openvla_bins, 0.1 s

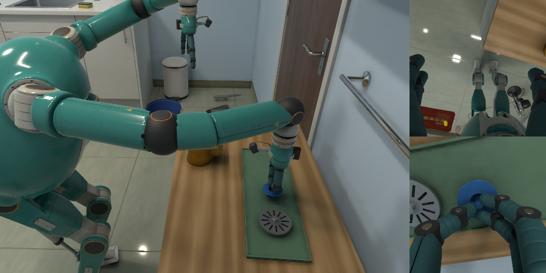R 196 135 846, -1 82 57, 18 -56 81, 0, tips 0 -9 145, 12 10 147, -12 5 145. L -57 -292 1116, -1 82 57, 22 55 -80, 126, tips 0 75 145, 12 -74 147, -12 -74 147. Base. Camera 1439, 1 -82 -57

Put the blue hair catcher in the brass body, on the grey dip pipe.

128 122 125 128 128 128 0 128 128 128 128 128 128 128 129 128 128 128 128 128 128 128 255 128 128 128 128 128 128 128 128 128 128 128 128
